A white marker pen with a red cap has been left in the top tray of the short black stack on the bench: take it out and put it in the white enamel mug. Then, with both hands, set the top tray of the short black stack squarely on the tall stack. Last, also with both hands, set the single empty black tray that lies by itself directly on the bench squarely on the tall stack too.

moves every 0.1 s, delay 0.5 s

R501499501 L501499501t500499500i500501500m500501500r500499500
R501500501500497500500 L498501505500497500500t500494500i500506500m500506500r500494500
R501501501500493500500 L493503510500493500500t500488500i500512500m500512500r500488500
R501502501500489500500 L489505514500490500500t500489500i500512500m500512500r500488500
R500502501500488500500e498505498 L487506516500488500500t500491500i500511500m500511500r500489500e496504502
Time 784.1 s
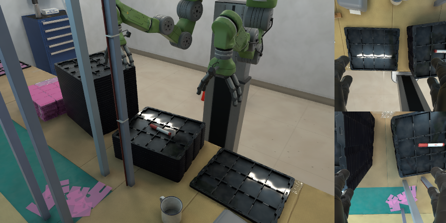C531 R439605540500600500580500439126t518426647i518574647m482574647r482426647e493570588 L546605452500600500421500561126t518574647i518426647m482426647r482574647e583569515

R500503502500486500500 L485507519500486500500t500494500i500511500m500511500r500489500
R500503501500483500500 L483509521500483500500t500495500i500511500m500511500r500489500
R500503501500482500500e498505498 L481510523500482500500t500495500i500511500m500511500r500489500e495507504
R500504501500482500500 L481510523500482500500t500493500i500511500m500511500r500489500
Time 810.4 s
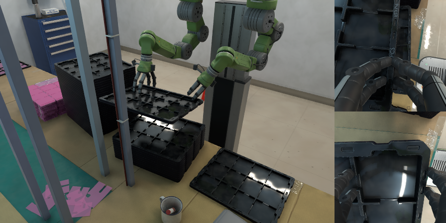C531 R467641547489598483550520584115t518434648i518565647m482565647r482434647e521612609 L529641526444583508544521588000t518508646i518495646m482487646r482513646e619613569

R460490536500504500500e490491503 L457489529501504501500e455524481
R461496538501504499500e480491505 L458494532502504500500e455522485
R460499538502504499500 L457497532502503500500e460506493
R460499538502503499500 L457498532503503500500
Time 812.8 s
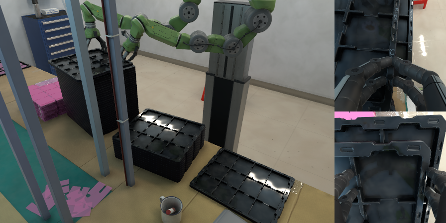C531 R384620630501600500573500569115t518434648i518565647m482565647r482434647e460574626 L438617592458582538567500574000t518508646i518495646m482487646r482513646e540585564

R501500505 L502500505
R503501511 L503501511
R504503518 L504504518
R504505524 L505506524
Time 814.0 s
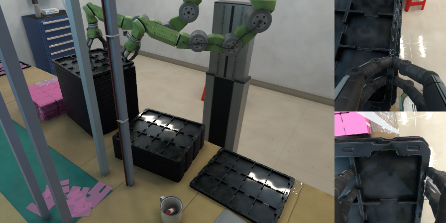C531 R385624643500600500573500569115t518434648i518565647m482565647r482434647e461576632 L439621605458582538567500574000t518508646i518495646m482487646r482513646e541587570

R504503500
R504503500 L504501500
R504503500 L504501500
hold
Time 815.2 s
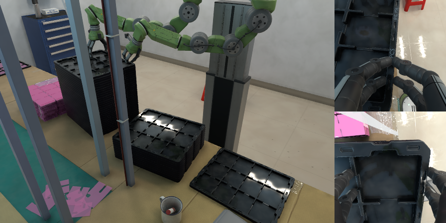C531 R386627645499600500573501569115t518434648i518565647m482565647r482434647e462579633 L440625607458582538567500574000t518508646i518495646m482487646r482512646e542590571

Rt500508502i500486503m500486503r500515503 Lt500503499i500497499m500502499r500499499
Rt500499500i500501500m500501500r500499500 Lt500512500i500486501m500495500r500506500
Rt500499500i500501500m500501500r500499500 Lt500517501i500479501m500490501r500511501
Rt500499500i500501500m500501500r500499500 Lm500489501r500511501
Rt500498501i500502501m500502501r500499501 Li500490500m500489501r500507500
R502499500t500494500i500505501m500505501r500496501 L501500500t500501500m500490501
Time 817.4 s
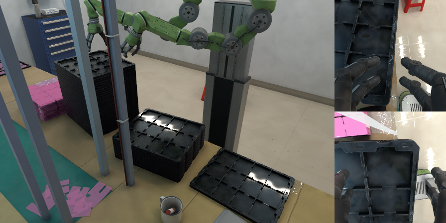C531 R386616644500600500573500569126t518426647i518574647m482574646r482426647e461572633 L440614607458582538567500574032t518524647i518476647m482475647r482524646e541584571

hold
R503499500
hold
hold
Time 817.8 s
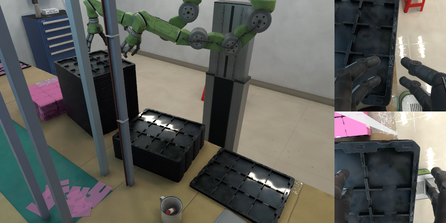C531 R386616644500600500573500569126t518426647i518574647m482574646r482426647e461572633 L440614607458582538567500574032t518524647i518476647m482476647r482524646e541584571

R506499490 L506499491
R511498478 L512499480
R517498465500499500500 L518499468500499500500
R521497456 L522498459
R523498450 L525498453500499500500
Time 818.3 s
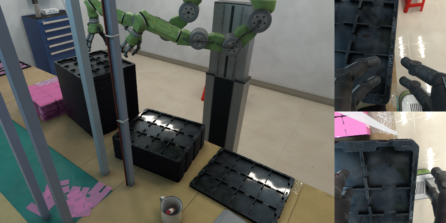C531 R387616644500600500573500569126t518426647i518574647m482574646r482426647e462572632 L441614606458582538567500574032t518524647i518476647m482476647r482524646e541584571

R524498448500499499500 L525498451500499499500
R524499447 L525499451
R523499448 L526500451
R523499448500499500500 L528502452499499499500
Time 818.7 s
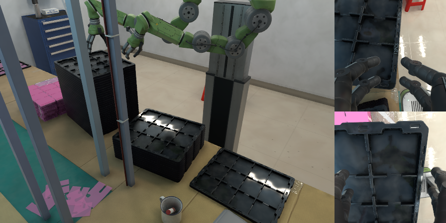C531 R391616634499600500572501569126t518426647i518574647m482574646r482426647e465574628 L445614597457582538567500575032t518524647i518476647m482476647r482524646e545587567

R524499447 L529503452e518509481
R526499447499499499500 L532505453499499499500e518510482
R527499448499499499500 L533507454e519509483
R528500449 L535509456500499499500e522507485
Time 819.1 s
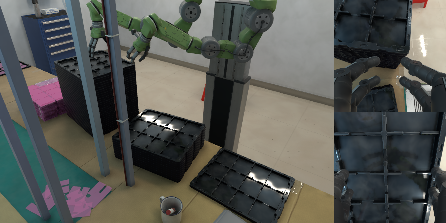C531 R400615611499600500571500570126t518426647i518574647m482574646r482426647e473577618 L455613576457582538566500575032t518524647i518476647m482476647r482524646e553592558

R530501450500499500500 L536512458e523508487
R532501452 L538514460500499499500e524509489
R533502453499499499500e507502489 L539516462499499498500e523511491
R535504454499499499500e513506482 L540518464e511505495
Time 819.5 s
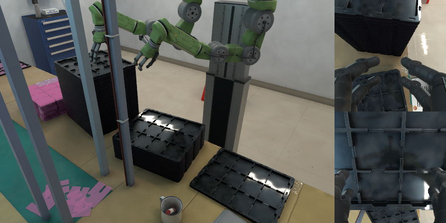C531 R410615588499600500570500571126t518426647i518574647m482574646r482426647e480579608 L468615555457583536564501576032t518524647i518476647m482476647r482524646e562596550

R537505455500498500500 L540520466
R539507457 L542522468500499500500
R540509460 L543522469
R543513463499499499500 L543523470500499499500
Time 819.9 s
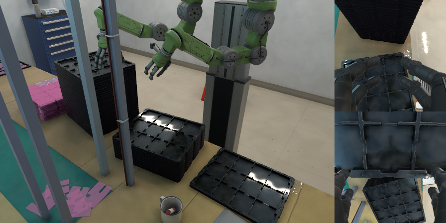C531 R422616567499600501570500572126t518426647i518574647m482574646r482426647e486581600 L482620537456583535563500578032t518524647i518476647m482476647r482524646e572600545

R544515466 L542524471
R545519470499499500500 L542524471499499499500
R546522473 L542523471499499499500
R547524477500499499500 L542523472
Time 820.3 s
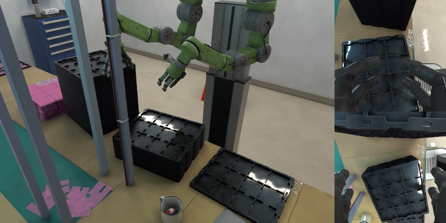C531 R437619548499600501568500573126t518426647i518574647m482574646r482426647e493584593 L499629523456583534562500578032t518524647i518476647m482476647r482524646e584605543

R547525479500498499500e521516498 L543523472500499499500
R547526481 L544523473
R547526481 L544522475499499499500
R547527482e518514499 L545521476
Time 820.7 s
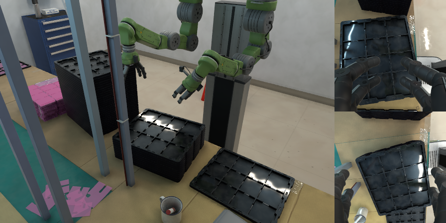C531 R456627533499600500567500574126t518426647i518574647m482574646r482426647e502591588 L517639510456584533561500579032t518524647i518476647m482476647r482524646e593609544

R547527482500499499500e510502500 L546521477499499499500e509511494
R547527482e509498499 L547520478e509512493
R547527482499499500500e509499499 L548520480499499498500e509509493
R547526481 L549518481
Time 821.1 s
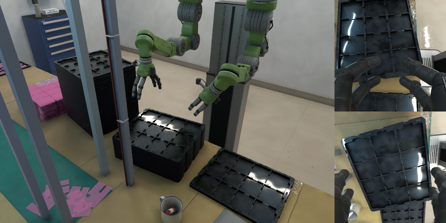C531 R476638523499600500566500575126t518426647i518574647m482574646r482426647e511599587 L535649498456584533560500580032t518524647i518476647m482476647r482524646e599611543

R547527482499498500500 L549518483
R547526482 L550517485499499499500e510495491
R547526483 L551516486e511493490
R548525484 L552515487499499499500e512493488
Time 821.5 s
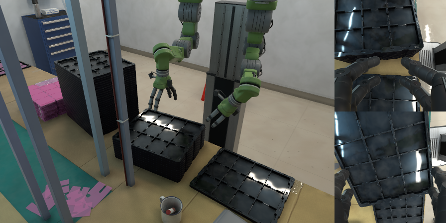C531 R496649515500600501566499575126t518426647i518574647m482574646r482426647e519602586 L555658487456584532559500581032t518524647i518476647m482476647r482524646e603615541

R549524486499499500500 L552515488
R550521487 L552513489499499498500
R551521489499499499500e510504493 L552514489e515498483
R552520490499499499500 L552514489
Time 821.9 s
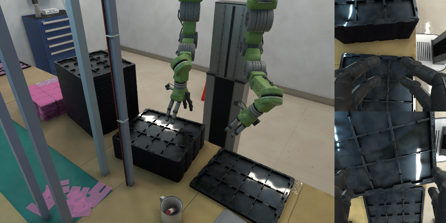C531 R516661506500600501564499577126t518426647i518574647m482574646r482426647e526606583 L576666480456584531558500581032t518524647i518476647m482476647r482524646e608615538

R553519491 L552514489
R553517492499499500500 L552514489499499499500
R553516493 L552514489499499498500
R550514495499499499500 L548512490499499498500
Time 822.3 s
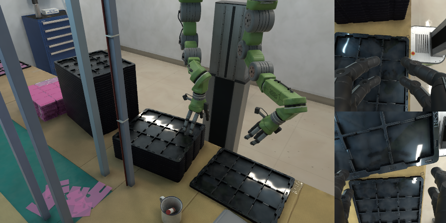C531 R537672500499600501563500577126t518426647i518574647m482574646r482426647e533610577 L598672474456585530557500582032t518524647i518476647m482476647r482524646e613614533

R544512496499499499500 L542510491
R533509497499499499500 L532507494
R522505498 L521505496
R511502500 L510502498
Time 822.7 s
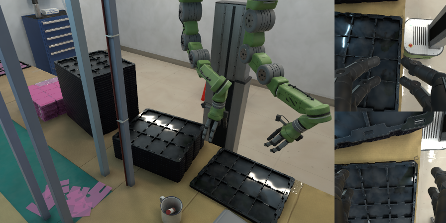C531 R560680496499600501563500578126t518426647i518574647m482574646r482426647e542611571 L620679469456585530557500582032t518524647i518476647m482476647r482524646e622614524

L503499500
hold
hold
hold
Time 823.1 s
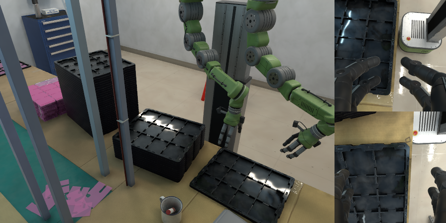C531 R578686493499600501562500579126t518426647i518574647m482574646r482426647e551609566 L637684465456585530556500583032t518524647i518476647m482476647r482524646e631614516

L500499501500499500500
R499499501
R497500502
hold
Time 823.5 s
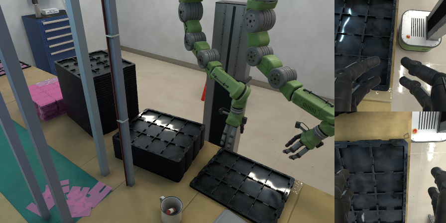C531 R579686493500600500562500579126t518426647i518574647m482574646r482426647e553609565 L639684465457585529556500583032t518524647i518476647m482476647r482524646e632614515

hold
hold
hold
hold
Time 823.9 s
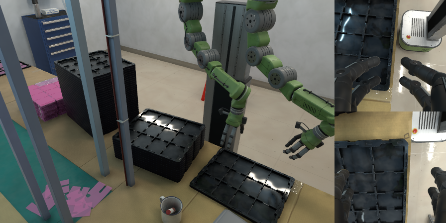C531 R579686493500600500562500579126t518426647i518574647m482574646r482426647e553609565 L639684464457585529555500583032t518524647i518476647m482476647r482524646e632614515

R500504501e501504498 L499504501e500505499
R499512501e501512498 L499512502e500513499
R499520502e501519499 L499519502e501520499
R500524501e501521498 L500524501e501523498
R500527502e501523498 L500527501e501525498
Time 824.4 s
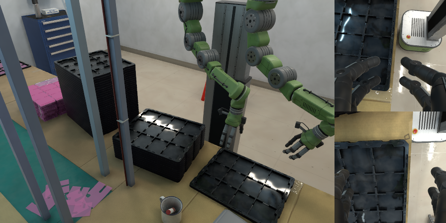C531 R579686493500600500562500579126t518426647i518574647m482574646r482426647e552609565 L639684465457585529555500583032t518524647i518476647m482476647r482524646e632614515

R500524501e501523499 L500524501e501524498
R500522501e501522499 L500522501e500523499
R500521502e501522499 L500521502e500523499
R500521502e501522499 L500521502e500522499
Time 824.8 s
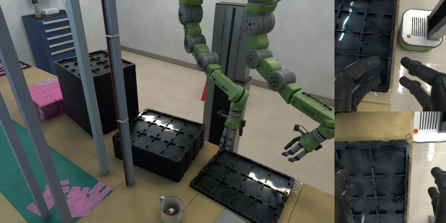C531 R579691493500600500562500579126t518426647i518574647m482574646r482426647e552614565 L638689465457585529555500583032t518524647i518476647m482476647r482524646e632619515

R500516501e501520499 L500516501e500519499
R500508501e500513499 L500508501e500513499
Le500506499
L499499502
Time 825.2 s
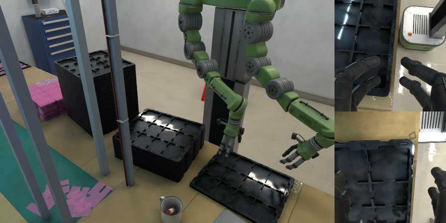C531 R579702493500600500562500579126t518426647i518574647m482574646r482426647e553624565 L638700464457585529555500583032t518524647i518476647m482476647r482524646e632629515

hold
R499500502
hold
R499504501 L499504501
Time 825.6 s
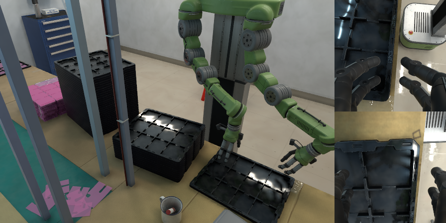C531 R579709493500600500562500579126t518426647i518574647m482574646r482426647e552633565 L639708464457586529555500583032t518524647i518476647m482476647r482524646e632637515

R498512502 L498511502
R498517502 L497516502
R498519502 L497517501
R499516502 L498516501
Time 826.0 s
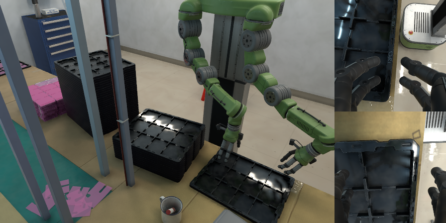C531 R579709493500600500562500579126t518426647i518574647m482574646r482426647e552633565 L638707465457586529555500583032t518524647i518476647m482476647r482524646e632638515

R500512502499499500500 L499512501
R500507502 L500507502
L500501502499500499500
hold
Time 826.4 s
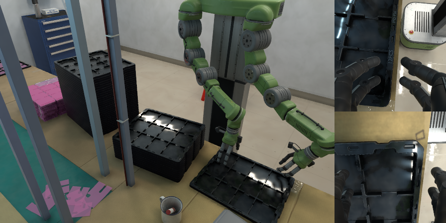C531 R578715493500600500562500579126t518426647i518574647m482574646r482426647e552634564 L638713465457585529555500583032t518524647i518476647m482476647r482524646e632640514

Rt500501500m500499500 Lt500499500i500501500m500501500
Rt500506500i500494500m500493500r500506500 Lt500495500i500505500m500505500r500495500
Rt500512500i500488500m500488500r500512500
Rt500511500m500488500 Lt500495500i500505500m500505500
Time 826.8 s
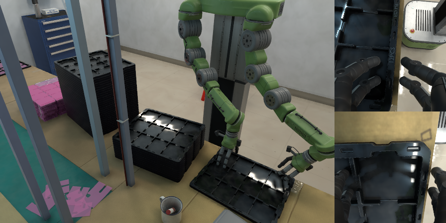C531 R578720494500600500561500579126t518426647i518574647m482574646r482426647e553635564 L637717464457585529555500583032t518524647i518476647m482476647r482524646e632641514

Rt500506500i500496500m500499500r500500499 Lt500495500i500505500m500506500r500495500
R500499501t500511504i500480505m500478505r500519505 Lt500495500i500505500r500495500
Rt500525505i500459504m500457503r500541504 Lt500495500i500505500m500505500
Rt500536503i500444499m500443498r500556499 Lt500495500i500505500m500505500r500495500
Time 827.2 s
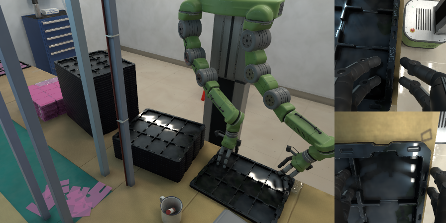C531 R578720494500600500561500579124t518430647i518570647m482569647r482430647e553635564 L637717464457586528555500583027t518521647i518478647m482477647r482522646e632642514

Ri500446498 Lt500495500i500505500m500505500r500495500
Lt500495500i500505500m500505500r500495500
Lt500495500i500505500m500505500r500499500
Lt500495500i500505500m500501500r500500499
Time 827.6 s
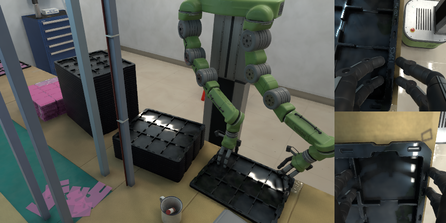C531 R578720494500600500561500579117t518433647i518566647m482566647r482434647e553635564 L637717464457586528555500583015t518515647i518484647m482482647r482516646e632642514

Lt500496500i500506500
Lt500497498i500506497m500508497r500492497
Lt500488493i500519489m500522490r500478490
Lt500495497i500509495m500512496r500488496
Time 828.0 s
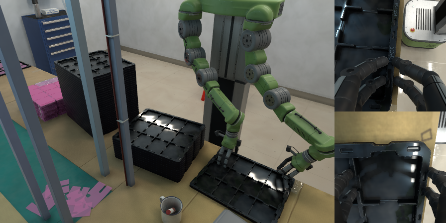C531 R578720494500600500561500579115t518434648i518565648m482565647r482434648e553635564 L637717465457586528555500583003t518509647i518489647m482486647r482513647e632642514

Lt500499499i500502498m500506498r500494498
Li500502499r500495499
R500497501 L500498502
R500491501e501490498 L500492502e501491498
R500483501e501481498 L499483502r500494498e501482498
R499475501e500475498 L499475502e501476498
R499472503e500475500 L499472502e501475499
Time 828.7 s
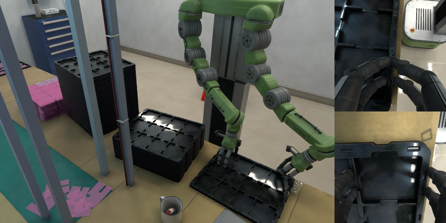C531 R578720494500600500561500579115t518434648i518565648m482565647r482434648e553635564 L637717465457586528555500583000t518506646i518493646m482487647r482512646e632642514

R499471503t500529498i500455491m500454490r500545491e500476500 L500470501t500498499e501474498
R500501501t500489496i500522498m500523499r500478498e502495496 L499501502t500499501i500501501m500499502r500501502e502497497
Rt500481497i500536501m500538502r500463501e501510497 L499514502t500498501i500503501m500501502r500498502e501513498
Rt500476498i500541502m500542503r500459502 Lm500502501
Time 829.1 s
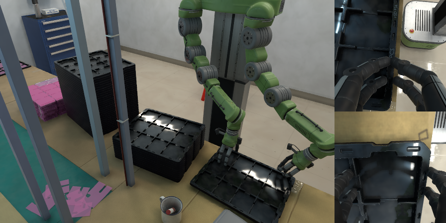C531 R578715493500600500561500579115t518434648i518565648m482565647r482434648e553631563 L637713465457586529555500583000t518506646i518493646m482490646r482510646e632638514

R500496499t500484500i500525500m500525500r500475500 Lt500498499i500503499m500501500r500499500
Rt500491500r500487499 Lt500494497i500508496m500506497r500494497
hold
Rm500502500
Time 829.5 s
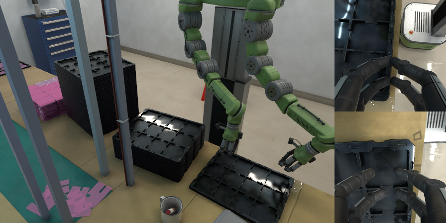C531 R578711494500600500561500579046t518462648i518524646m482523646r482476646e553623563 L637709466457586529556500583000t518506647i518492647m482492646r482508646e632630514

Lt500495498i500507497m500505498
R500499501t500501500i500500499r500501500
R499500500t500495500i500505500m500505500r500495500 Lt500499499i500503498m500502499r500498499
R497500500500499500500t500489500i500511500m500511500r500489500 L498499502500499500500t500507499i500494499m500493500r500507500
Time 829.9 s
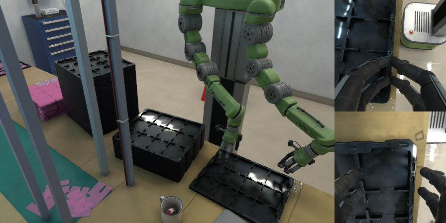C531 R578711493500600500561500579099t518442647i518557647m482556647r482443647e553627564 L637709465457586529555500583000t518506647i518494647m482493646r482506646e632634514

R496500500i500514500m500513500r500486500 L497499502t500515500i500486500m500486501r500514501
R496500500500499500500i500504500m500504500r500496500 L497499502500498500500t500510500i500491501m500492501r500509501
R497500500500499500500t500499500i500499500m500500499r500501500 L498499501t500503500i500496500m500497500r500503500
Rt500495500i500503500m500504500r500497500 Lt500503500i500495500m500496500r500504500
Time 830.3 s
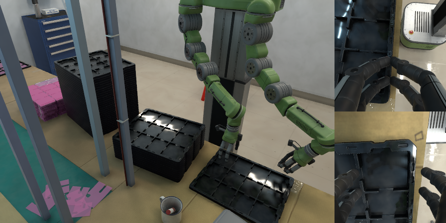C531 R578711493500600500561500579099t518442647i518558647m482558647r482442647e553627564 L637709465457586529555500583000t518506647i518494647m482493646r482506646e632634514

Ri500506500r500494500 Lt500507500i500492500m500492500r500508500
Rt500496500m500505500 Lt500507500r500508500
hold
hold
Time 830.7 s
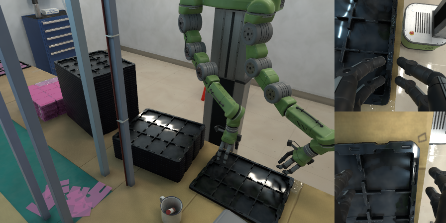C531 R577711492500600500560500580122t518431647i518569647m482568647r482431647e552626563 L636709465457586528554500584018t518518647i518484647m482484647r482516647e632634515

hold
hold
hold
hold
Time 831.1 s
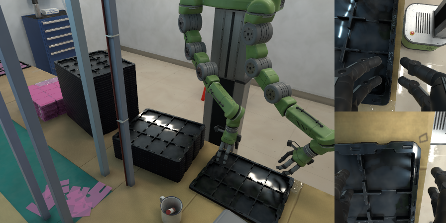C531 R576712492500600500560500580126t518426647i518574647m482574647r482426647e552626562 L636709465457586528554500584031t518523647i518477647m482477647r482523647e632634515

hold
L498499502
L497499503
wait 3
R500506501 L500505501
R500512501 L501511500
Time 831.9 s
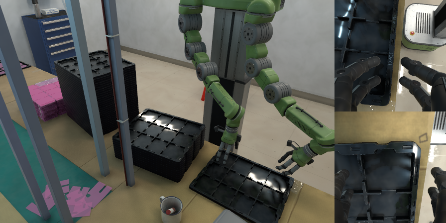C531 R576712492500600500560500580126t518426647i518574647m482574647r482426647e552626562 L636709465457586528554500584032t518524647i518476647m482476647r482524647e631634515

R500514500 L501514499
R500513500 L501514500
R500511501 L500511501499501500500
R500508502 L500508502
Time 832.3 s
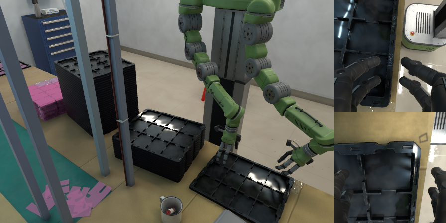C531 R576712492500600500560500580126t518426647i518574647m482574647r482426647e552626562 L636709465457586528554500584032t518524647i518476647m482476647r482524647e631634515

hold
hold
hold
R499499502t500503500i500497500m500497500r500503500 Lt500497500i500504500m500503500r500497500
